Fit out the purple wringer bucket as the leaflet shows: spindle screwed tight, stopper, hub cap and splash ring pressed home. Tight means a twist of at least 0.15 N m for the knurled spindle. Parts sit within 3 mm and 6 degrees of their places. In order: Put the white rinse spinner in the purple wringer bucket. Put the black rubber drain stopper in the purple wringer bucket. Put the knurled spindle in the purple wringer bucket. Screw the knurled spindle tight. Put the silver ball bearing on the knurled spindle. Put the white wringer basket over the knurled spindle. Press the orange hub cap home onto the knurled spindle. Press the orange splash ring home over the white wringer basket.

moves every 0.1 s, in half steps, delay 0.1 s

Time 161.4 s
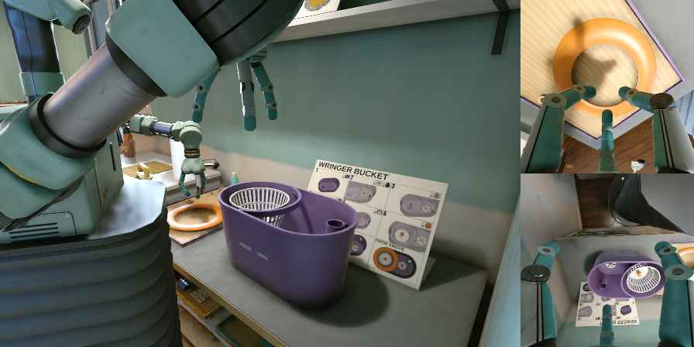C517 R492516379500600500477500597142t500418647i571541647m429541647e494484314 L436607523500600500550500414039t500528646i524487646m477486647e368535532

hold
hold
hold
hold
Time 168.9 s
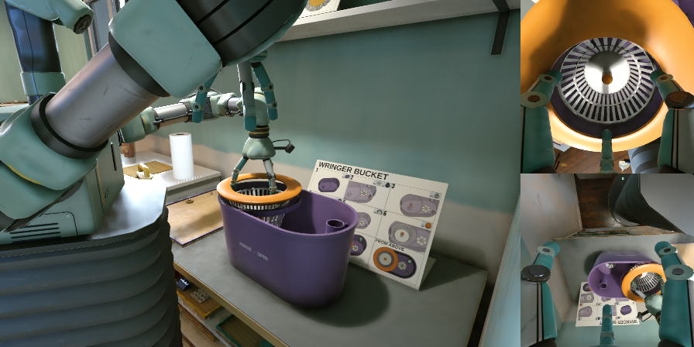C517 R493516379500600500477500597142t500418647i571541647m429541647e494484315 L501576456500600500550500413138t500576648i567460647m433460647e456520511

L498524499
L497514497t500512495i521492489m477490487
L498510499i522492488
Lt500512495
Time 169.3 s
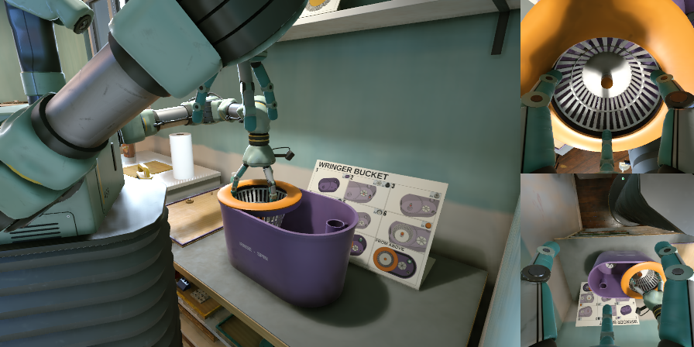C517 R492516379500600500477500597142t500418647i571541647m429541647e494484315 L501581456500600500550500413138t500576648i567460648m433460647e456523511

L498510499i522492488m476489487
hold
Li523492488
Lm475489486
Lt500512496
Li524492487m475489485
hold
Lm474489485
Lt500511496m474489484
Li525492486
hold
Lm473489484
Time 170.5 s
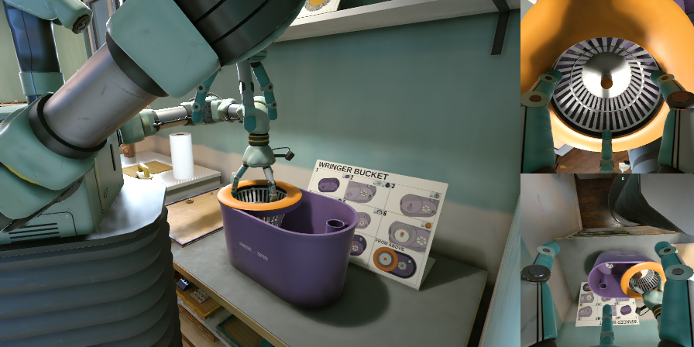C517 R492516379500600500477500597142t500418647i571541647m429541647e494484315 L501581456500600499550499414138t500576647i567460647m433460647e456523511

L498508499
L498504499i526492486
L498500499m472489484
L498498499
L498496499t500510497
Li527492485m471489483
hold
Li528492485
hold
Lm470489483
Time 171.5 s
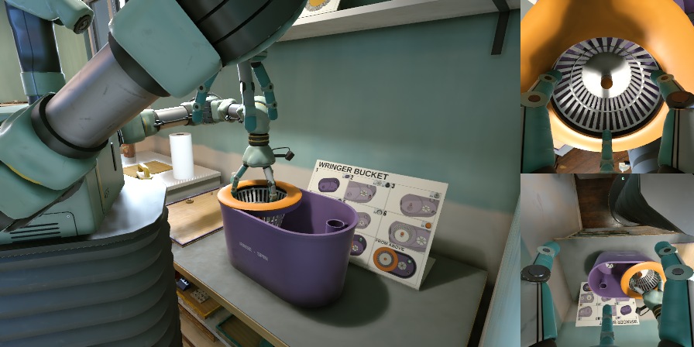C517 R492516379500600500477500597142t500418647i571541647m429541647e494484315 L501581456500600499550499414138t500576647i567460647m433461647e456523511

Li528492484
Li529492484m470488482
Lm469488481
Li529492483
Lt500510496
Li530492483m469488480
Li530492483
L497494497m468488480
Lm468488480
L497492497t500510497i531491483m467488479
hold
Li531491482
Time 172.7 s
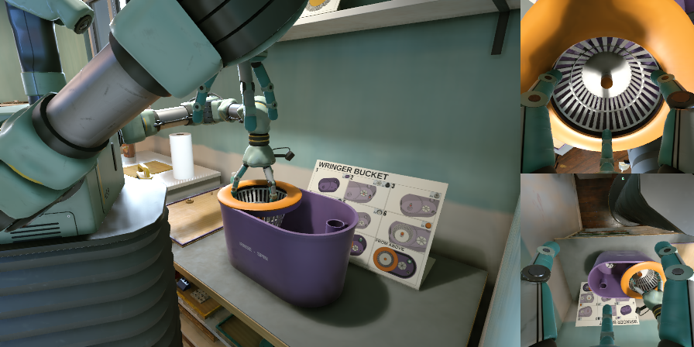C517 R493516379500600500477500597142t500418647i571541647m429541647e494484315 L501581456500600500550500414138t500576647i568461647m433461648e456523511

Lm466488478
hold
Li531491481
Li532491480m466487477
hold
Lm465487477
hold
Lt500501498i515497492m484496491
Lt500491499i495505498m504504498
L498490499t500490500i491506500m508506500
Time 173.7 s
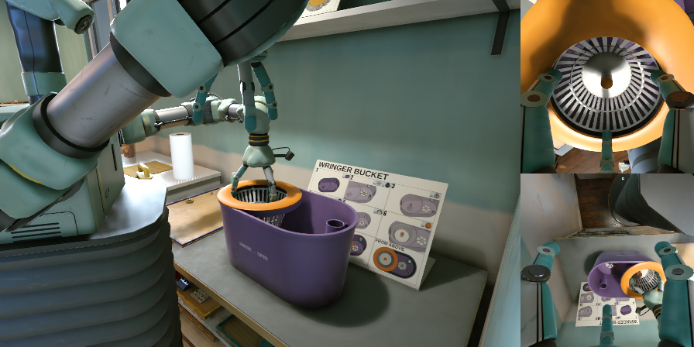C517 R493516379500600500477500597142t500418647i571541647m429541647e494484315 L501581456500600499550499414138t500576647i567461647m433461647e456523511

L498474499
L496460501t500493502i484508504m517509504
L494442514502500499500t500482501i472515501m529516501
L491434534504500499500t500503499i498501499m502501499
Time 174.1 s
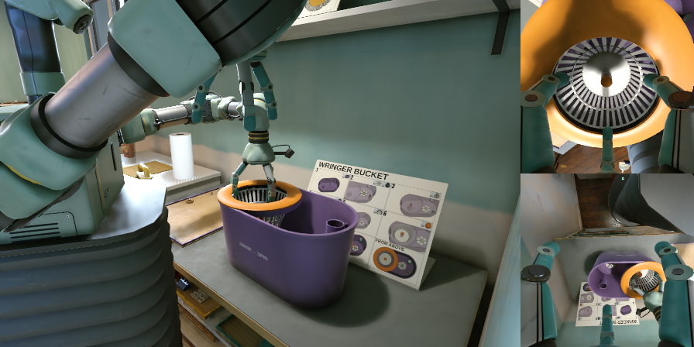C517 R492516379500600500477500597142t500418647i571541647m429541647e494484315 L501578456500600500550500413116t500565647i558467647m442467647e456521511

L482440569505500496500t500506498i506496498m493496498
L475452603506500498500t500506499i511493499m488493499
L468468629505500496500t500500499i506496499m494496499
L463480643505500496500
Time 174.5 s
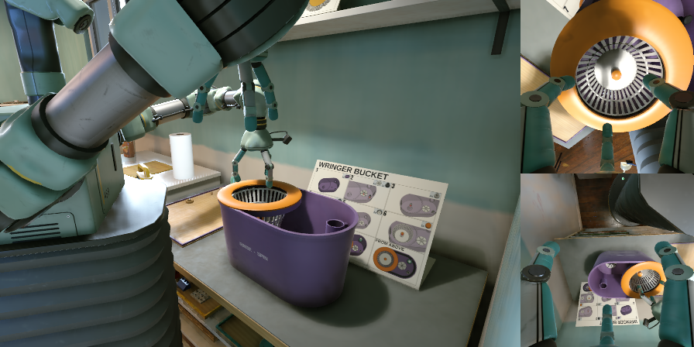C517 R493516379500600500477500597142t500418647i571541647m429541647e494484315 L499569464501600502550501413109t500565647i553469647m447470647e450515515

L461490650505500496500
L459498651506500498500i501500500
L461504650506500498500
L462510648506500498500
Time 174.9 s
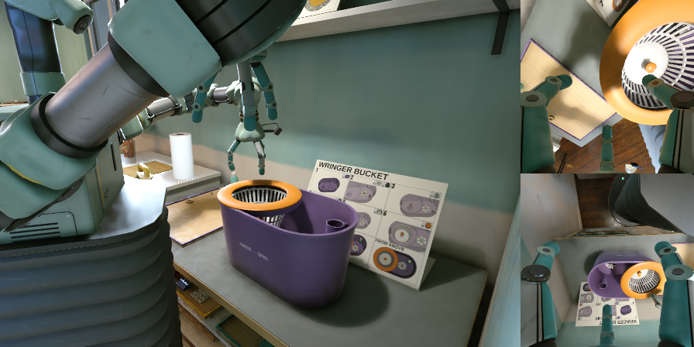C517 R492516379500600500477500597142t500418647i571541647m429541647e494484315 L494567487503600504550502413112t500564646i555468646m445468646e434514524

L464512647506500498500
L464516647506500498500
L463520649
L461522650505500496500
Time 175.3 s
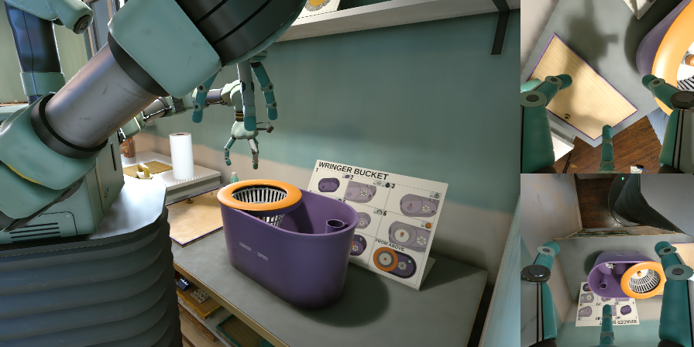C517 R492516379500600500477500597142t500418647i571541647m429541647e494484315 L489569510504600506550504413112t500564646i556468646m445468646e421516530

L459524651
L459524651505500496500
L458524649506498498500
L460526646506498498500
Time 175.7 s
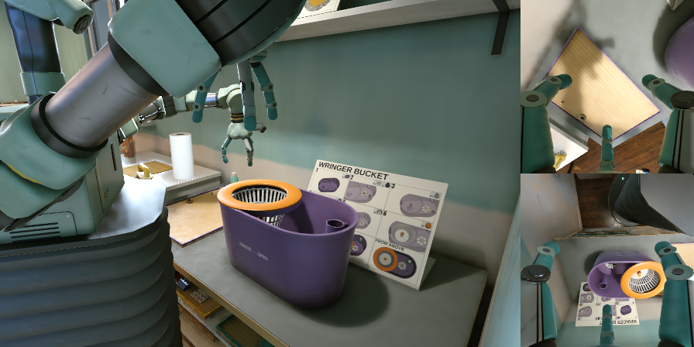C517 R492516379500600500477500597142t500418647i571541647m429541647e494484315 L484573533505600508550504413112t500564646i556468647m445468646e410520533

L460530646506500498500
L460532646506500498500
L459536644507500496500
L459538644
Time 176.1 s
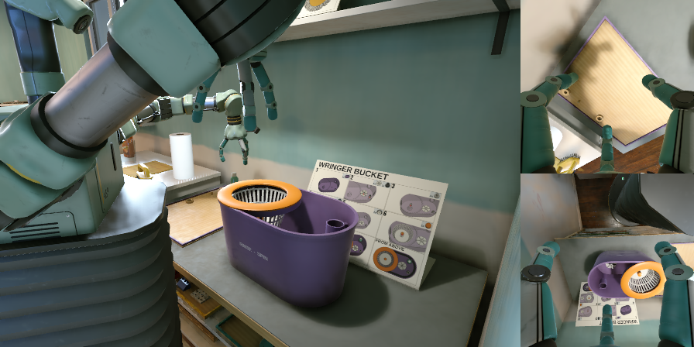C517 R492516379500600500477500597142t500418647i571541647m429541647e494484314 L478578556506599510550506414112t500564646i556468647m445468646e405523534

L461542642507500496500
L463544637507500496500
L469548621507500496500
L474550601508500498500
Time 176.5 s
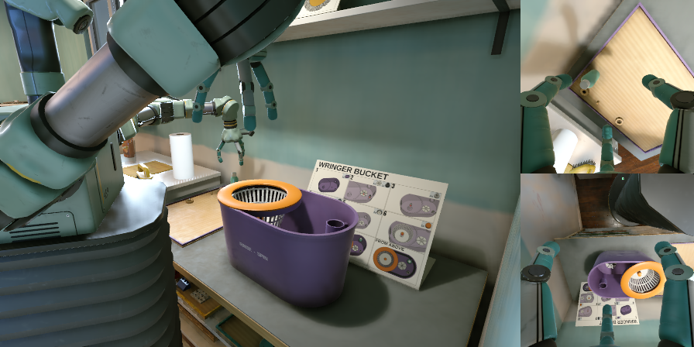C517 R492516379500600500477500597142t500418647i571541647m429541647e494484314 L473585578508599512550507414112t500564646i556468647m445468646e407525534

L482550569508500498500
L488546541
L493532519
L497518505
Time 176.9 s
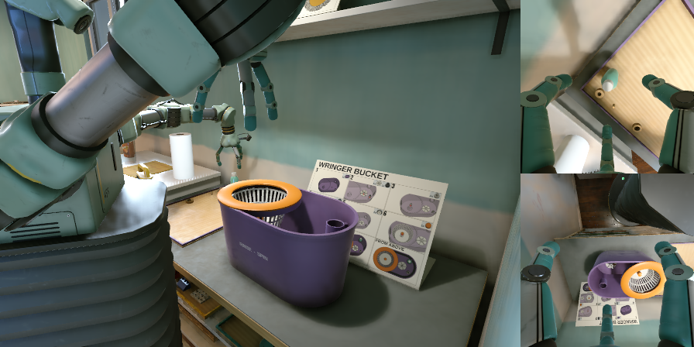C517 R493516379500600500477500597142t500418647i571541647m429541647e494484314 L470593592509598515550509414112t500564646i556468647m445468646e414529533

hold
hold
hold
hold
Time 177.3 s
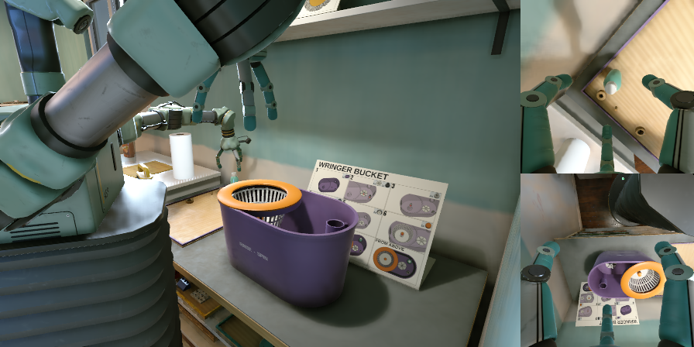C517 R492516379500600500477500597142t500418647i571541647m429541647e494484314 L469596593509598516551509414112t500564646i556468647m445468646e414531533

L499510496
L501526496
L501544498502502499500
L501552498
L499550498
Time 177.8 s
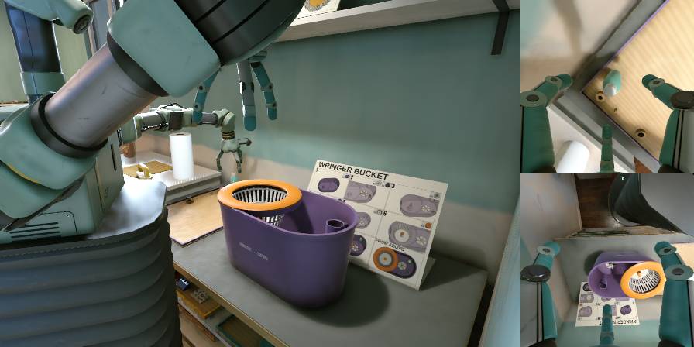C517 R492516379500600500477500597142t500418647i571541647m429541647e494484314 L470599593509598516550510414112t500564646i556468647m445468646e415532533

L499540496
L497524497
L496510495499500498500
hold
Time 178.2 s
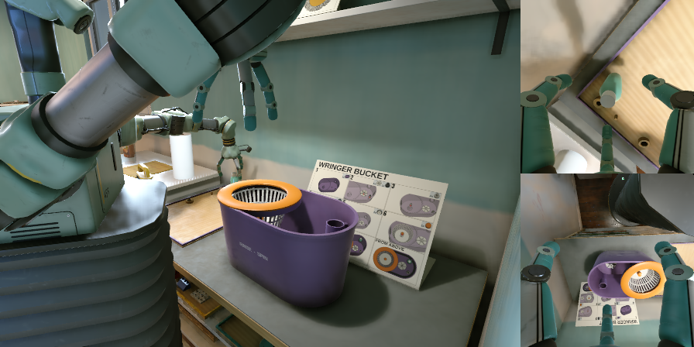C517 R492516379500600500477500597142t500418647i571541647m429541647e494484314 L470607593509598517550510414112t500564646i556468647m445468646e416536533

hold
hold
hold
Lt500491500i492504500m508505500
Lt500488500i489506500m511506500
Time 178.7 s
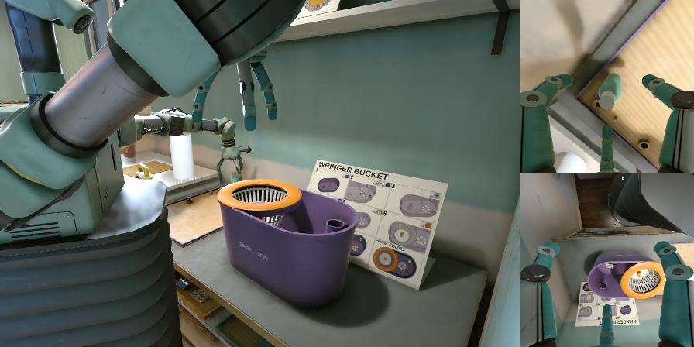C517 R492516379500600500477500597142t500418647i571541647m429541647e494484314 L470607593510598516550509414112t500563646i556468647m445468646e416536533

L499496496t500489500i489506500m511506500
Lt500494500i489506500m511506500
Lt500497500i490506500m511506500
Lt500497500i490506500m510506500
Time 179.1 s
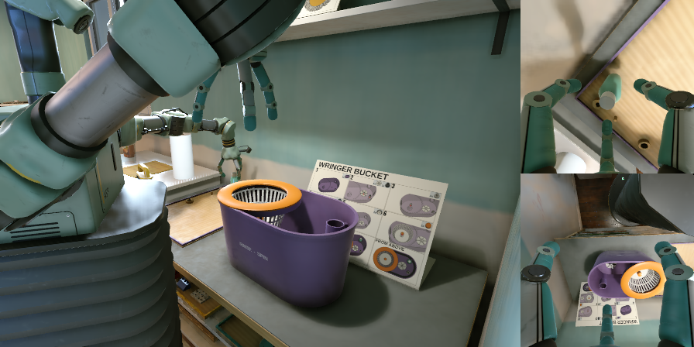C517 R492516379500600500477500597142t500418647i571541647m429541647e494484314 L470607593510598516550509414083t500551646i542476647m458476646e416536533

Lt500494500i490506500m510506500
Lt500488500i490506500m510506500
Lt500488500i490506500m510506500
Lt500488500i490506500m510506500
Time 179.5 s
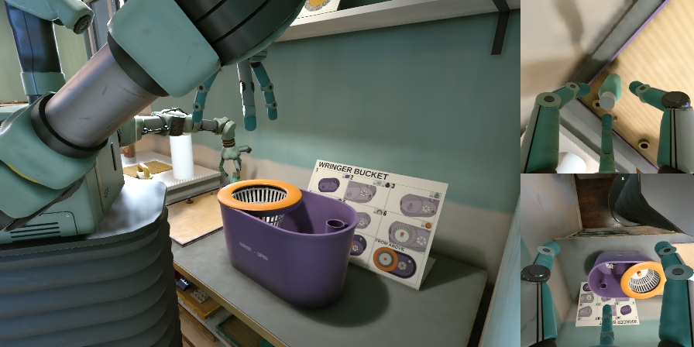C517 R492516379500600500477500597142t500418647i571541647m429541647e494484314 L470607593510598516550509414058t500542646i530483647m470483647e416536533

Lt500488500i490506500m510506500
Lt500488500i489506500m510506500
Lt500488500i491505500m506504500
Lt500488500i495503500m505503500
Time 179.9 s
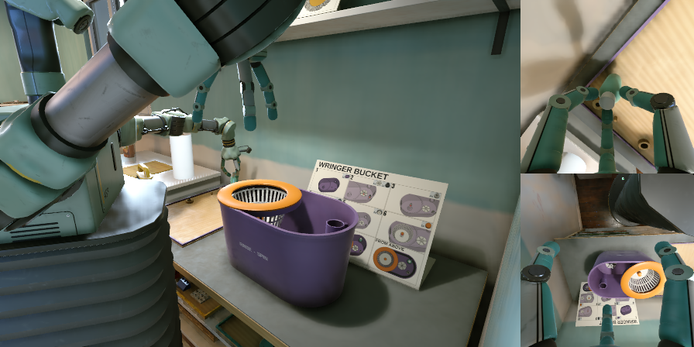C517 R492516379500600500477500597142t500418647i571541647m429541647e494484314 L470607593510598516550509414030t500527647i518489647m482489647e416536533

Lt500498500i497502499m503502499
Lt500496498i491505496m510506496
Lt500493496i486508493m514508493
Lt500491496i486508493m514508493
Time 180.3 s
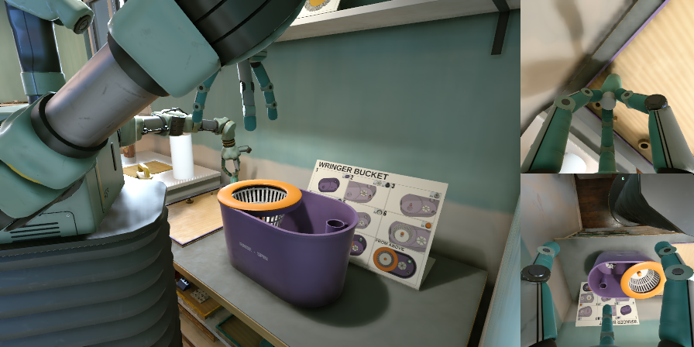C517 R492516379500600500477500597142t500418647i571541647m429541647e494484314 L470607593510598516550509414019t500521646i514492646m486492646e416536533

Lt500491496
hold
Lt500490496m513507493
Li487507493
Lm514507493
Li486507492
hold
L497488497
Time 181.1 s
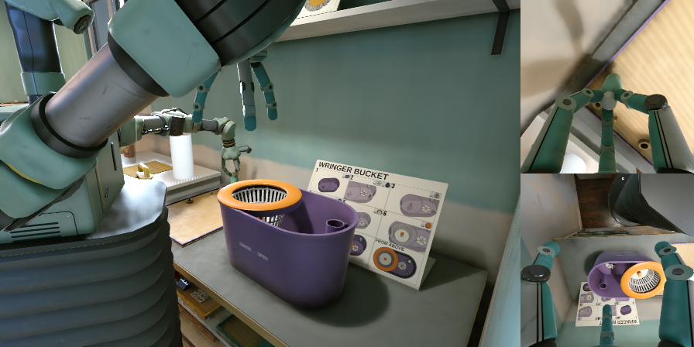C517 R492516379500600500477500597142t500418647i571541647m429541647e494484314 L470607593510598516550509414018t500520646i513493646m487493646e416536533

L497474497
L498448492
L503422487
L513398472
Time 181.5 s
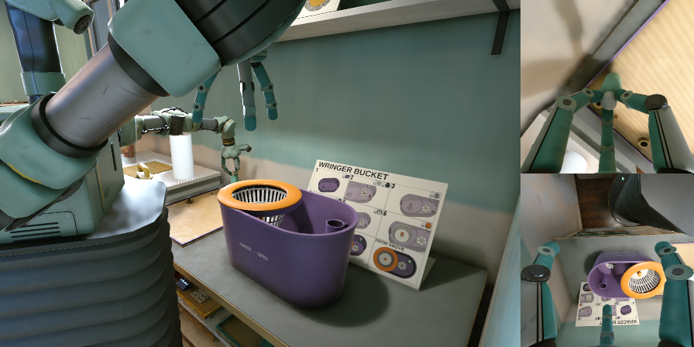C517 R492516379500600500477500597142t500418647i571541647m429541647e494484314 L470605593510598516550509414018t500520646i513493646m487493646e416535533

L523386450
L535384426i487508493m514508492
L542390403
L546402390
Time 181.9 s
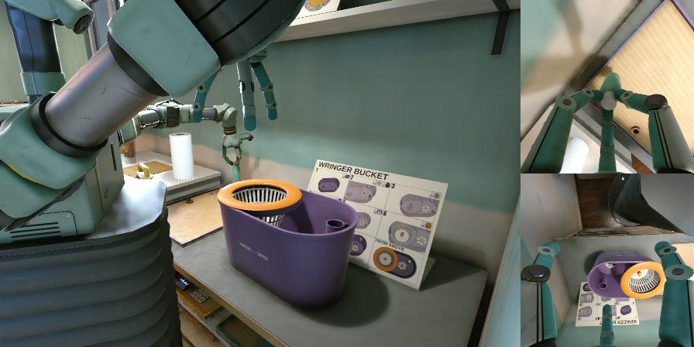C517 R492516379500600500477500597142t500418647i571541647m429541647e494484314 L473590588510598516550509414018t500520646i513493646m487493646e412528534

L552410382
L557418378
L559426378
L561432375
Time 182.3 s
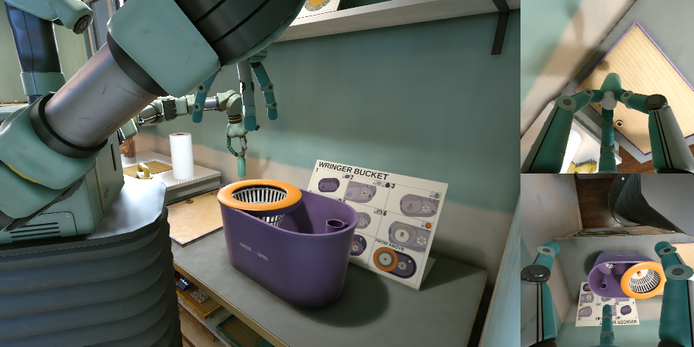C517 R492516379500600500477500597142t500418647i571541647m429541647e494484314 L481576571510598517550509414018t500520646i513493646m487493646e410522534

L560438373e548460485
L560442371
L559446369
L561448367
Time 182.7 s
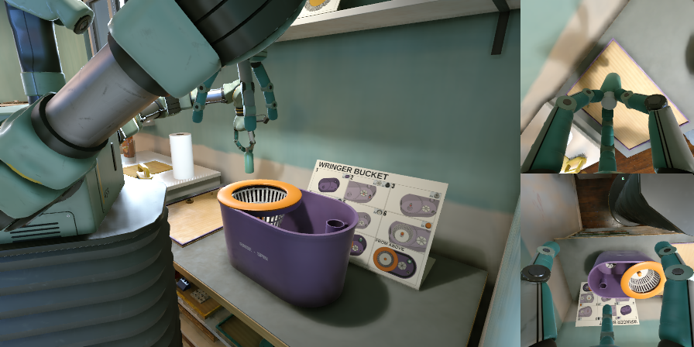C517 R492516379500600500477500597142t500418647i571541647m429541647e494484314 L491567552510598517550510414018t500520646i513493646m487493646e415517532

L562450366
L564452364
L563454362
L563454362
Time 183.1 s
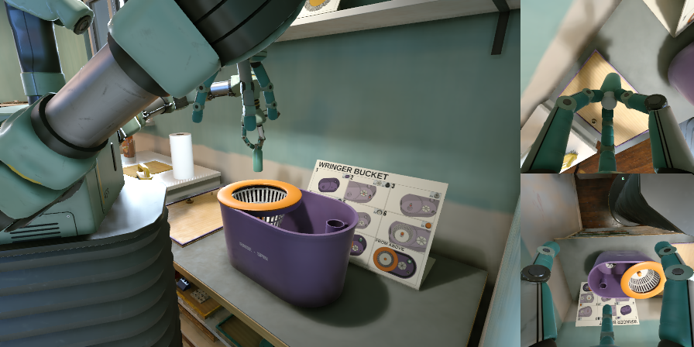C517 R492516379500600500477500597142t500418647i571541647m429541647e494484314 L500559532510598517550510414018t500521646i513493646m487493646e424511528

L561458363
L562460366t500489495m513509492
L562462366
L563464368
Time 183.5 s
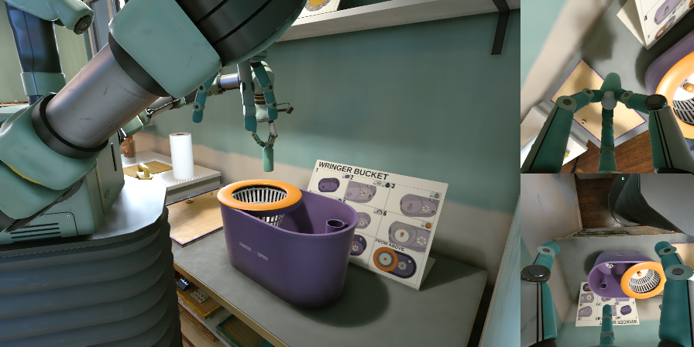C517 R493516379500600500477500597142t500418647i571541647m429541647e494484315 L510553512510598517550510414018t500520646i513493646m487493646e437506521

L564466366
L564470364
L565472361
L565474360
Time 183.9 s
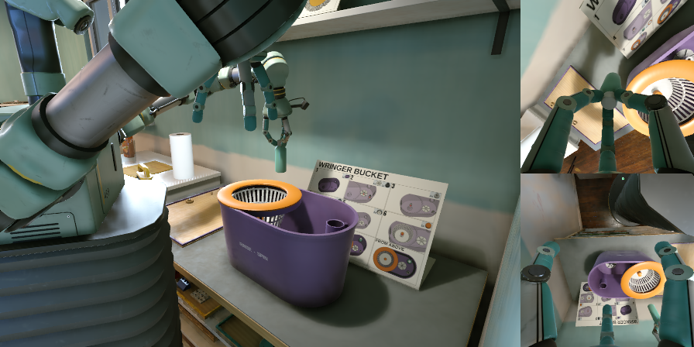C517 R492516379500600500477500597142t500418647i571541647m429541647e494484315 L520548492510598517550510414017t500521646i513493646m487494646e450501510

L563474360
L563478360
L563484360e584498375
L565488360e581504365
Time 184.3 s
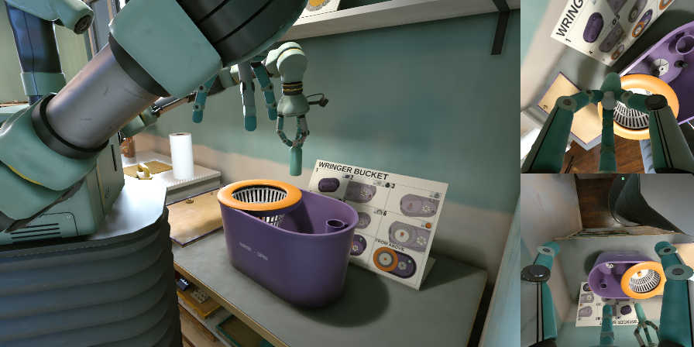C517 R493516379500600500477500597142t500418647i571541647m429541647e494484315 L530545471509598517550510414017t500521646i513493646m487494646e463497494

L565492361
L566496363
L564502364
L558512372499498498500
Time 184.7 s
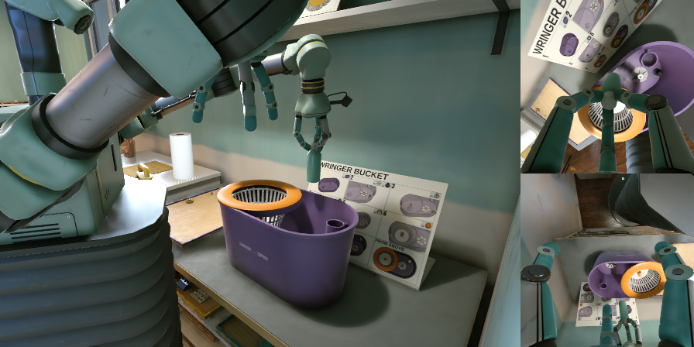C517 R493516379500600500477500597142t500418647i571541647m429541647e494484315 L541544450509598516550510414017t500521646i513493646m487494646e474497474

L551522384i488509493
L537530409
L524536437
L513534463
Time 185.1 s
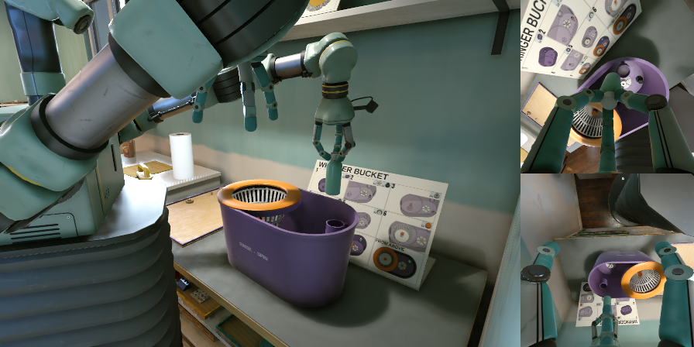C517 R493516379500600500477500597142t500418647i571541647m429541647e494484315 L550547431509598516551510414017t500521646i513493646m487494646e480501450

hold
hold
hold
hold
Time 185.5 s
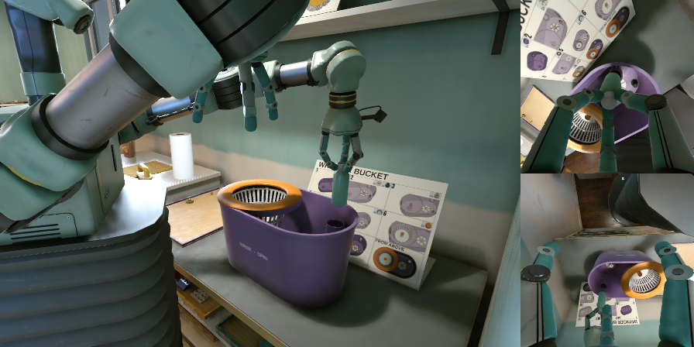C517 R493516379500600500477500597142t500418647i571541647m429541647e494484315 L552551426510598516551509414017t500521646i513494646m487494646e482504445

hold
hold
hold
L491500507
L490500507
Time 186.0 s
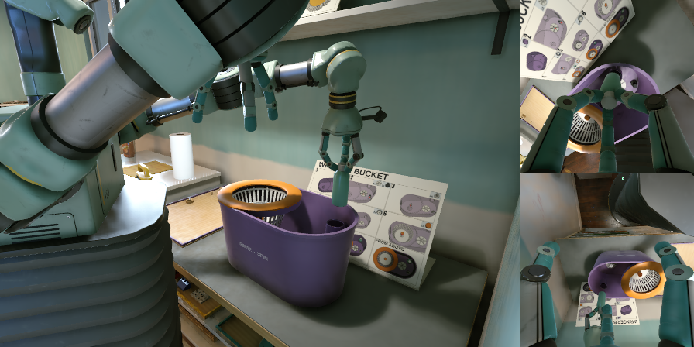C517 R493516379500600500477500597142t500418647i571541647m429541647e494484315 L552551426510598516551509414017t500521646i513494646m487494646e482504444

L490500507
hold
hold
hold
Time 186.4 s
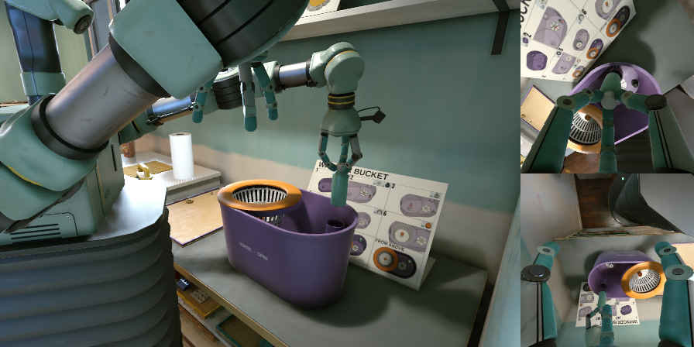C517 R493516379500600500477500597142t500418647i571541647m429541647e494484315 L552552427510598516551509414017t500521646i513494646m487494646e482504446

L492514502
L490532503498500501500
L490556503496500501500
L490566503
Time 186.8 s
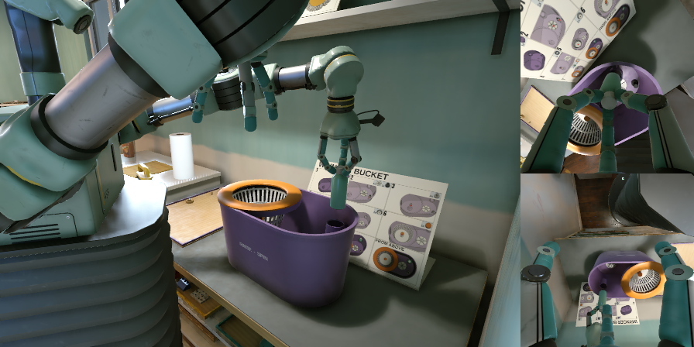C517 R493516378500600500477500597142t500418647i571541647m429541647e494484315 L551554427510598516551509414017t500521646i513494646m487494646e482505448

L490564503496500501500
L492556500
L492546500
L492542500
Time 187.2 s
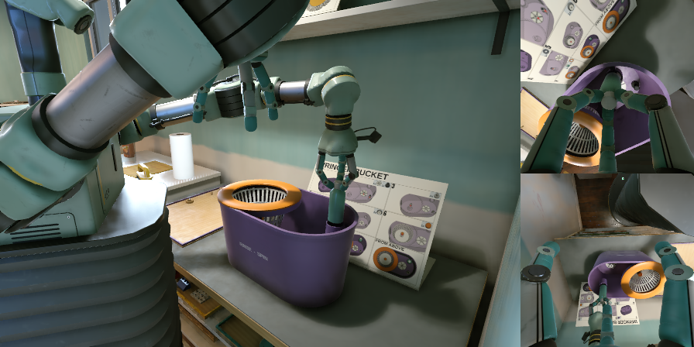C517 R493516379500600500477500597142t500418647i571541647m429541647e494484315 L551564427509599514551508414017t500521646i513494646m487494646e483511452

L492540502i489510493
L494540502
L494538502
L494534502
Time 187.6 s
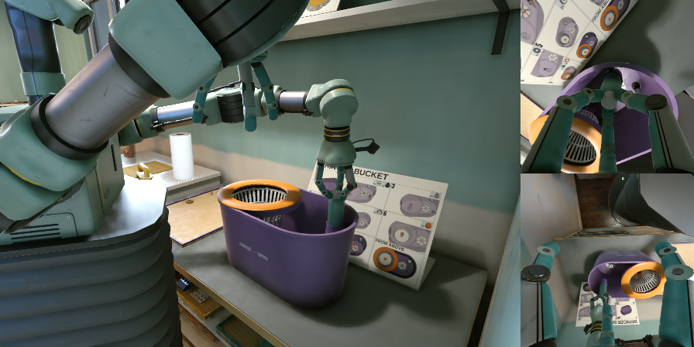C517 R493516379500600500477500597142t500418647i571541647m429541647e494484315 L550571427509599514551508414017t500521646i514494646m487494646e484515454

L494524502
hold
hold
hold
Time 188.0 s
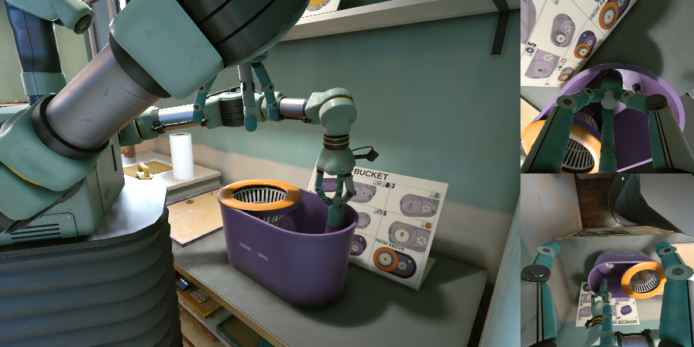C517 R493516379500600500477500597142t500418647i571541647m429541647e494484315 L550575427509599514551508414017t500521646i514494646m487494646e484517455

hold
L496498501t500494498i494504497m506504497
Lt500500501i499500500m500500501
L496496501t500502500i501499500m499499500
Lt500503500i502499500m498499500
Lt500503499i503499499m497498499
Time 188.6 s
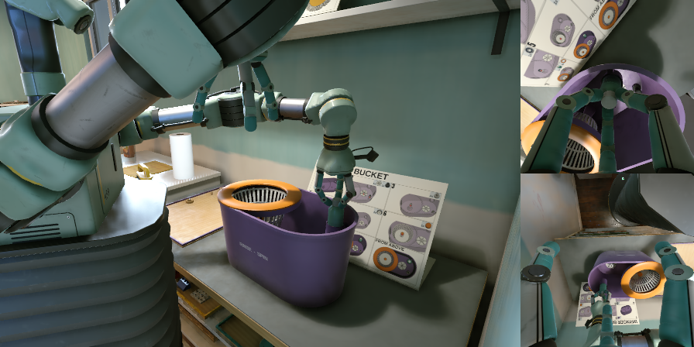C517 R493516379500600500477500597142t500418647i571541647m429541647e494484315 L550575427509599514551508414020t500522647i515493647m486493647e484518455

Lt500507500i509495500m491495500
Lt500504500i508494500m491494500
Lt500502500
hold
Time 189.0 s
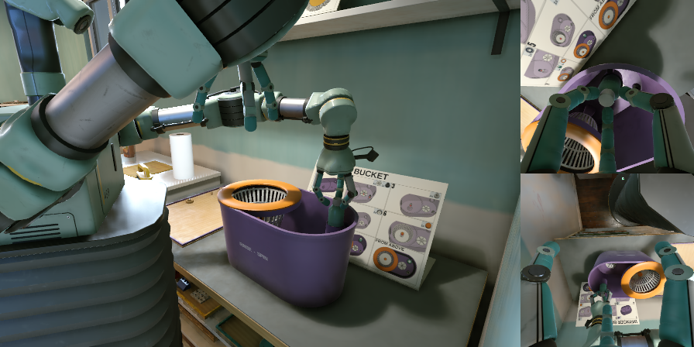C517 R493516379500600500477500597142t500418647i571541647m429541647e494484315 L550575427509599514551508414035t500529647i522489646m479489646e484517455

hold
L496490501i500499500
L496474501
L488454501e498482494
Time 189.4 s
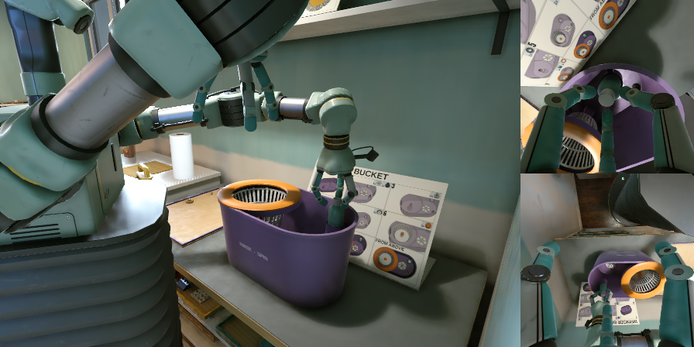C517 R493516379500600500477500597142t500418647i571541647m429541647e494484315 L550575427509599514551508414040t500528646i524487646m476487646e484517455

L476434505e494468508
L455420508e486456533
L432412511e478444556
L413412514e471442568
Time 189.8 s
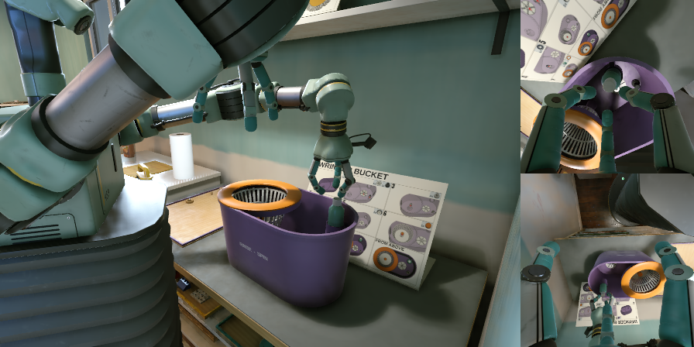C517 R493516379500600500477500597142t500418647i571541647m429541647e494484315 L547565427509599514551508414040t500528646i524486646m476487646e483513457

L402418515e468444571
L406430512
L416442511
L431454507
